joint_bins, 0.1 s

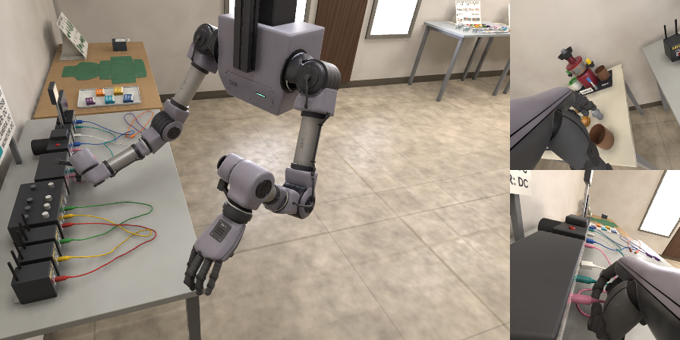R joints 24 11 49 -36 -88 141, 474 -527 26, 21 -34 -92, -69 -72 11, 0, tips 15 40 107, 21 52 109, 5 45 63, -12 43 56, -28 40 50. L joints 19 13 118 13 -99 6, 521 322 263, 0 0 -100, -100 0 0, 96, tips 15 12 123, 26 -106 124, 5 -106 125, -16 -106 122, -40 -102 103. Torso joints 585. Base. Camera 863 721 897, -62 -53 -57, -68 73 6

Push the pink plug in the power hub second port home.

128 128 128 128 128 128 0 129 130 127 128 126 127 128 128 128 128 128 128 128 128 128 128 128 128 128 128 128 255 128 128 128 128 128 128 128 128 128 128 128 128 128 128 128 128 128 128 128
